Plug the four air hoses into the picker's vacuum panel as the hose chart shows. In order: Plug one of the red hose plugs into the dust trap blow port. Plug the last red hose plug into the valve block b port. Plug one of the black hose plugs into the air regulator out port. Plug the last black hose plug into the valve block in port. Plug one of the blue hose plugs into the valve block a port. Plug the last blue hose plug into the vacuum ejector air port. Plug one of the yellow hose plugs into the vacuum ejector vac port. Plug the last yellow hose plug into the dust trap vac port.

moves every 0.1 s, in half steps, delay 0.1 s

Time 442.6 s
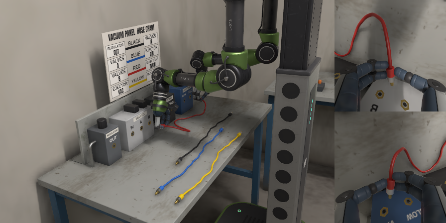C521 R533649660487598483442479421009t500487628i512512630m488513630e613578629 L486650585510598519454522414009t500515628i512488630m488489630e556578535

R453510477500478497500 L481510524497522500500
hold
R495500494
hold
hold
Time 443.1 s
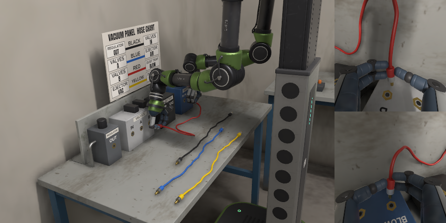C521 R529650658489598483448480417009t500487628i512512630m488513630e608578631 L485651587511598517448521417009t500515628i512488630m488488630e553578537

hold
hold
R500500500
R501500502 L500500500
R501500502 L500498500
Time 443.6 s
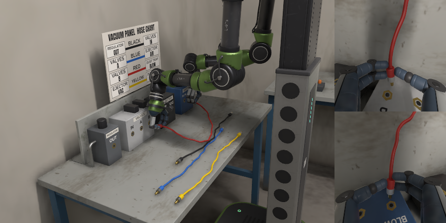C521 R529651658489598483448479417009t500487628i512512630m488513630e608578631 L485651588511598517448521417009t500515628i512488630m488488630e553578537

R501500502
hold
hold
R498500504502496499500 L497498503501506502500
R494498508503490497500 L493496504503510503500
R491498511505486496500 L488496508505516506500
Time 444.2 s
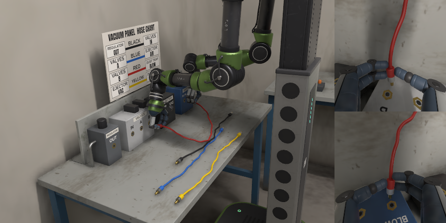C521 R528651659490598483449480417009t500487628i512512630m488513630e607578631 L484651588511598518446521418009t500515628i512488630m488488630e553578538

R488498513506484495500 L487494509504518507500
R486500515508484493500 L487494509505520509500
R483498514506484495500 L485494510504518507500
R484498512505488496500 L484496512505514506500
R485498510 L481496511
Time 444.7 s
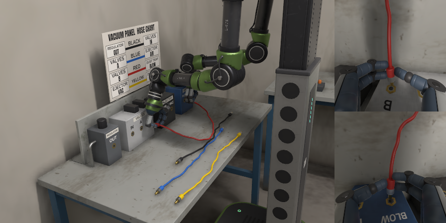C521 R526651662495599486458485411009t500487628i512512630m488513630e603578632 L481650590509598519436520426009t500515628i512488630m488488630e553578537

R485500510 L482498510501504502500
R487500509 L484498509
hold
R494498505t500505498i500496498 Lt500495498i500505498m500505498
Ri500495498 Lt500495497i500506497m500506497
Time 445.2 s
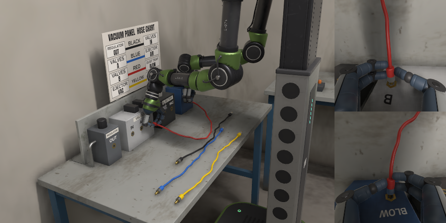C521 R524651663496599486459486410009t500487628i512512630m488513630e600577633 L478650591509598520434520428009t500515628i512488630m488488630e551578539

Rt500506497m500493497 Lt500494497i500507497
Lm500507497
Rt500506497i500494497
R493498504t500511494i500491495m500489495 L494498505t500489494i500511495m500510495
R491498505t500516489i500486492m500485492 L492498507t500484489i500515491m500515491
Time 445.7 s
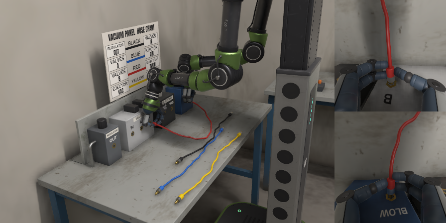C521 R523651664496599486459486410009t500487628i512512630m488514631e600577633 L478650592508598520433520428008t500514628i512489631m488489631e551578539

R487496509t500516488m500484491 L490498506t500483488i500515491
R485498510t500516489i500486492 L485498510i500515491m500516491
R479496513t500515490 L479496513t500485490
R473496515 L473496518
R469496519 L469496519
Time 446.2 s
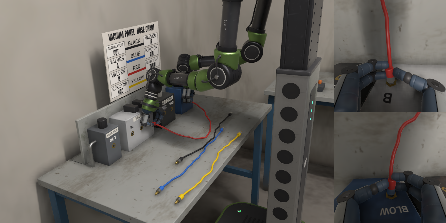C521 R522651664497599486459486410006t500490626i512511630m488514631e598577634 L477650592509598520434520428006t500512626i512489630m488488631e549578541

R465496520 L466496522
R472498517 L475498517
R484498509 L484496512
R494498502 L494496505
R503498497 L504496499
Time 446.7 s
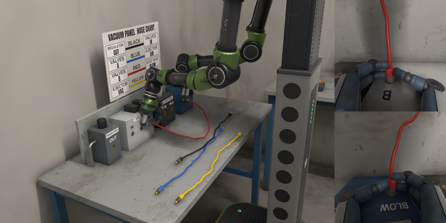C521 R521651665496599487459486410006t500490626i512511630m488514631e597577634 L476650593508598520433520428006t500512626i512490630m488488631e548578541

R508498493 L507496496
L507496496
R506498495
hold
hold
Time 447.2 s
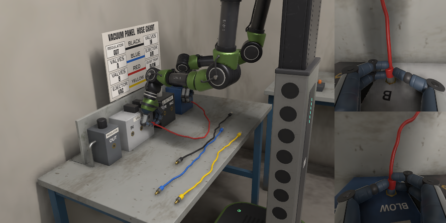C521 R522651665496599486459486410005t500490626i512510630m488514631e599577634 L476650592508598520433520428006t500512626i512490630m488488631e550578540

R503498497t500514491 L503498500m500516490
R502498499t500508495i500493495m500489493 Lt500491495i500508495m500510493
Rt500496500i500504499m500500497 L503498500t500502501i500496499m500499498
R502496499t500488503i500511501m500507499 L502494499t500510503i500488500m500490499
R506480500t500487504i500512501m500509500 L502478493t500511503i500488500m500489499
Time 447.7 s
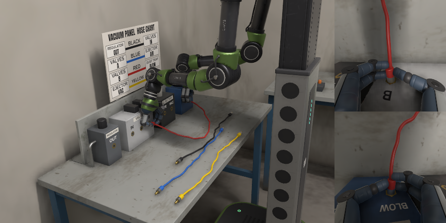C521 R522651665496599486459486410010t500487626i512513630m488515630e599577633 L476650593508598520434520428009t500514627i512487630m488487631e550578540

R511462504501502502500t500488504i500510501m500509501 L505460488500498500500t500511503i500490500m500489500
R529450512500510503500t500495501i500505500m500505500 L517448486503488500500t500505501i500495500m500495500
R547446517500522506500t500499500i500501500m500501500 L532448485506476500500t500501500i500499500m500499500
R566454524498532507500 L548458488507464499500t500499500
R576464526498540510500t500496500i500504500m500504500 L554466492508456501500t500504500i500495500m500496500
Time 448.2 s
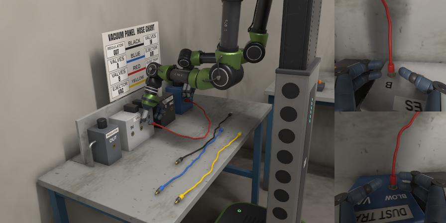C521 R526643667493599487453485413031t500475630i512523630m488523630e606578632 L479642590507597522440522423030t500524629i512477630m488477630e554578536

R580476531498544510500i500505500m500505500 L557476495508452501500
R580484531498544510500 L556484497510452499500
R577494531498546510500 L553494496509452498500i500498500
R574502531495546510500 L550502496509452498500
R573510529496546511500 L548508498510452499500
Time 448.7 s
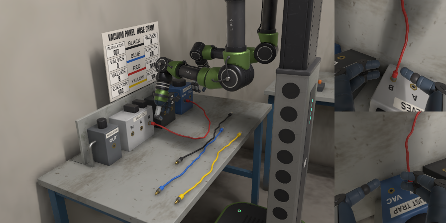C521 R543639674481597489428478434039t500471630i512528631m488528631e618578627 L491638590497595530471528408039t500529630i512472630m488473630e561578530

R572514530498544510500 L548514498510452499500
R572518530498544510500 L547516499510452499500
R572520530498546510500 L547518499510452499500
R572520530498546510500 L547518499510454499500
R572520530498546510500 L547518499510454499500
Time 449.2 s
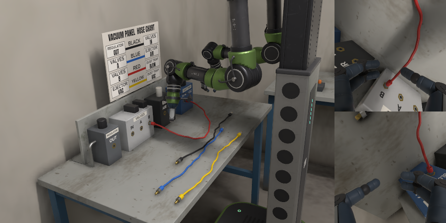C521 R556642679471596494414472458040t500471630i512528631m488528631e624577620 L499641590487593533500534406039t500529630i512472630m488473630e565577524

R572520530498546510500 L548516498510452499500
R569518530498546510500 L548516498510452499500
R570520529498546510500 L548516498510452499500
R570520529498544510500 L547518499510452499500
R570520529498544510500 L547518499510452499500
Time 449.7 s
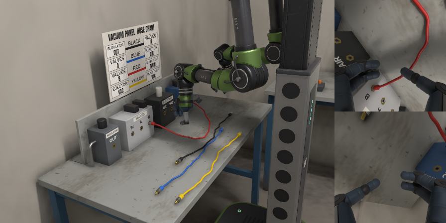C521 R570646686464593503407464488040t500471630i512528631m488528631e625576613 L509645589475591533531540414039t500529630i512472630m488473630e568575517

R570520529498546510500 L545518500510452499500
R569518530499546508500 L547518499510452499500
R570520532498546510500 L547518499511452498500
R573522532498546510500 L552522499511452498500
R576526532498546510500 L558526500511452498500
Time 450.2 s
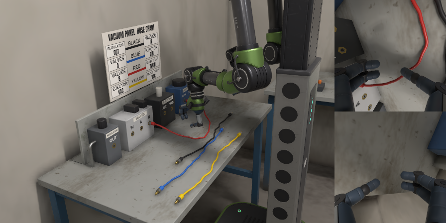C521 R586651693459590515413457521040t500471630i512528631m488528631e620576608 L519649589464589528561546435039t500529630i512472630m488473630e568574510

R583534537498546510500 L567532500510454499500
R587542538499544508500 L572536501509454498500
R581542535498536507500 L567536497509460498500
R568536529498528504500 L554530498506468498500
R543524518 L536518498504480499500
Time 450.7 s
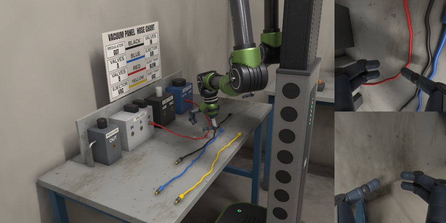C521 R603659701459588525425452545040t500471630i512528631m488528631e613577612 L532656589456587521577549459039t500529630i512472630m488473630e562573504

R522512510500508500500 L518508500
hold
hold
hold
hold
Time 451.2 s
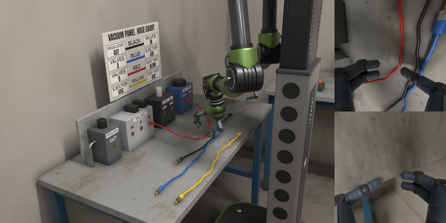C521 R605660702459588526427452548040t500471630i512528631m488528631e613577613 L534657589456587520579549463039t500529630i512472630m488473630e560573504

B499507500
B498518500
B497531500
B497543500
B496552500
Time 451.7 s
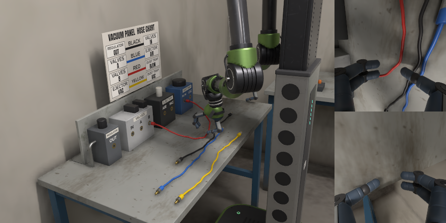C521 R602661695459588526427452548040t500471630i512528631m488528631e607577602 L531657582456587520579549463039t500529630i512472630m488473630e555572493

B495558501
B494562501
B494562500
B495559500
B495553501
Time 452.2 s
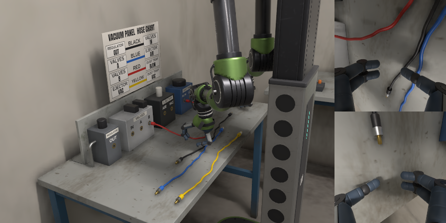C521 R585660662460588527427452548040t500471630i512528631m488528631e592577574 L514657549456587520579549463039t500529630i512472630m488473630e540573465

B496546501
B497536500
B498523500
B499510500
hold
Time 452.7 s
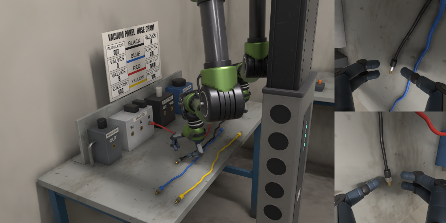C521 R577660647460588527427452548040t500471630i512528631m488528631e585577559 L506657534456587521579549464039t500529630i512472630m488473630e533573450

hold
hold
hold
hold
R498498494498500494500t500504500i500497500m500497500 L496502495498502494500t500497500i500503500m500503500
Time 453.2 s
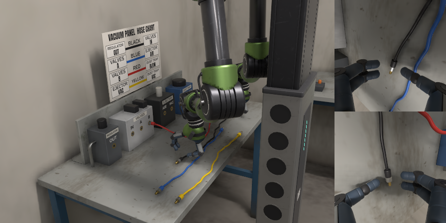C521 R578660648459588526427452548040t500471630i512528631m488528631e585577559 L507657536456587520579549463039t500529630i512472630m488473630e533573450

R499500498492498488500t500505500i500495500m500495500 L497504500494506487500t500495500i500505500m500505500
R497504503486498478500 L495508504487508476500
R495506504482498470500t500502499i500498500m500498500 L495512504482512470500t500498499i500501500m500501500
R494508502478496466500t500501500i500498500m500498500 L493514504480514465500t500496498i500503499m500503499
R493506501479496463500i500499500m500499500 L491516502479516463500t500499500i500501500m500501500
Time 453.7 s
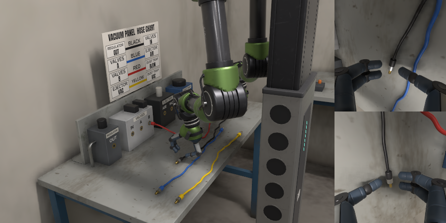C521 R577661648473595517420468550030t500476629i512523630m488523630e587578565 L506659535471595515583532455030t500524629i512476630m488477630e536575458

R492506499478496463500 L491516502479514460500t500500501
R492508499478496463500 L491516502480514462500
R493514498481496469500 L493522504481512466500
R494522500483498475500t500504500i500496500m500496500 L494528502485510473500t500496500i500504500m500504500
R499528498488498484500t500505500i500495500m500495500 L497532500490506482500t500495500
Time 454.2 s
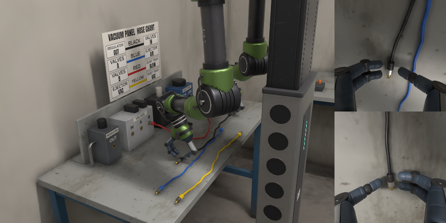C521 R576663648495600504414494551029t500476630i512523630m488523630e585578577 L505663536495600504583506445029t500523630i512477630m488478630e532578473

R499528498495500491500t500505500m500495500 L499530498t500495500i500504501m500505501
R500518497t500505500i500495500m500495500 L500522497t500495500i500504500m500504500
Rt500505500i500495500m500495500 Lt500495500i500505500m500505500
Ri500495500m500495500 Li500505500m500505500
Rt500504501i500495500m500495500 Lt500497501i500505500m500505500
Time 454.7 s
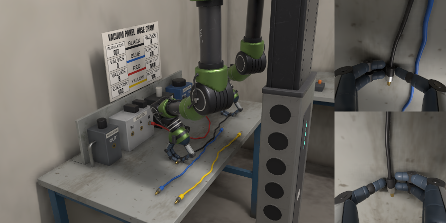C521 R576667647501600500414500551013t500485629i512515630m488515631e584578580 L505667535501600500582499443013t500515628i512484630m488485630e530578477

Rt500498501i500495500m500501500 Lt500502501i500500501m500500501
Rt500502499i500499499m500498499 Lt500499500i500501499m500501499
Rt500505497i500497497m500496497 Lt500495498i500503498m500503498
Rt500508496i500496497m500493497 Lt500492497i500504498m500504498
Rm500494497 L500506500t500493497
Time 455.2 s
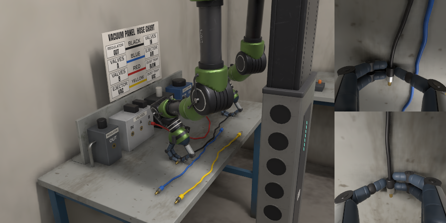C521 R576667647501600500414500551011t500486628i512513630m488514630e584578580 L505667536501600500582499443011t500515627i512486630m488486630e530578477

R500500500i500495498 L500504500i500505498m500505498
hold
L500502500
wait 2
R491482492500496503500 L496486495503502503500
R480468486502492506500t500505498i500496498m500495498 L493472492505506506500
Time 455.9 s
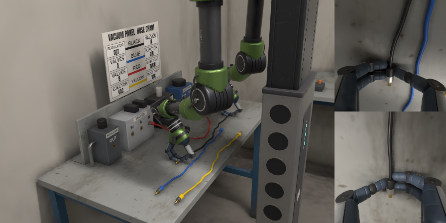C521 R575666647500600500413499550009t500487627i512512630m488514630e584578580 L505666536500600501582500442010t500514627i512486630m488486630e530578476

R456458474506484513500t500504499i500497499m500496499 L486464491512512514500t500496499i500504499m500504499
R436458463510476523500 L485466489517518520500t500497499i500503499m500503499
R419460456512468529500m500496498 L481470490522522526500
R412462454513466531500t500505498i500496498m500495498 L478472490525524526500
R410462454512464532500t500506497i500495498m500494497 L477472491526524527500t500496498
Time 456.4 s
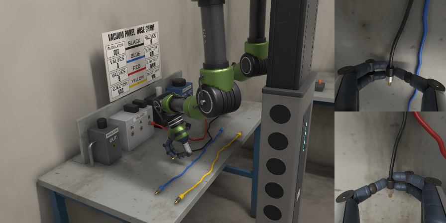C521 R562659641485599506408484535010t500487628i512513630m488514631e589578568 L501660534489598513573517434011t500514628i512486630m488486630e535577467

R408462455512466532500t500507496i500494497m500493497 L477472491526526527500
R407464451511464531500 L475472493524528527500
R405466442511462528500 L471474494521530524500
R403468428509460519500 L465476493517534517500
R402472415506458513500 L459480493512538511500
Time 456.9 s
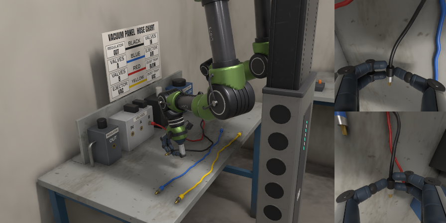C521 R540651629464593506407464505009t500487628i512512630m488513631e597577561 L494654533478591534552541425011t500514628i512486630m488486630e542574458

R403476407504458505500 L457484493505542506500
R406480401502456499500 L455488494503544503500
R408482397500458494500 L455490494501544502500
R408482397501458492500 L455490494500544500500
R410484396501458492500 L455490494500544500500
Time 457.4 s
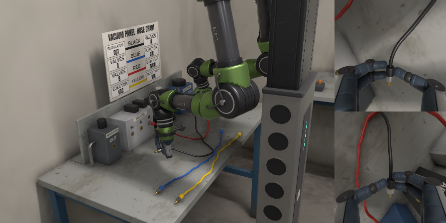C521 R522647611465594498408466480009t500487628i512512630m488513631e601577567 L486652533487590541529543415011t500514628i512486630m488486630e545575463

R410482396502456493500 L454488495501544502500t500495498i500504498
R410482396500458494500 L454488492500544503500t500496498
R410482396499458493500 L454488492500544503500t500495498
R410482396501458492500 L455488494498544501500t500496498
R407482396501458492500 L455490494500544500500t500495498m500504498
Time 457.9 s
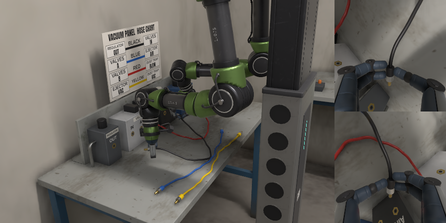C521 R504644590473596490417471453009t500487628i512512630m488514631e590578575 L476650532500590544500544410011t500514628i512486630m488486630e542576470

R407482396501458492500 L455490494500544500500
R407482396501458492500 L452490494501544502500t500496498m500504499
R406488398499458493500 L449490496501546502500
R405496403500458494500 L443492499501544502500t500495498
R399518418500460494500 L429498506500544500500t500495497m500505498
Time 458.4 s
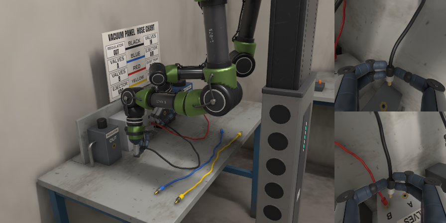C521 R484641569482597484433476430009t500487628i512512630m488514631e568577574 L466648531514589542472545415011t500514628i512486630m488486631e535578477

R398538435500464494500 L414506511500542500500t500494497i500505498
R412548454500470494500 L415510515498534501500
R431544470500478497500 L427510513500526503500t500496498i500504499m500504498
R459528483 L455506510t500495497i500504498
Lt500496498
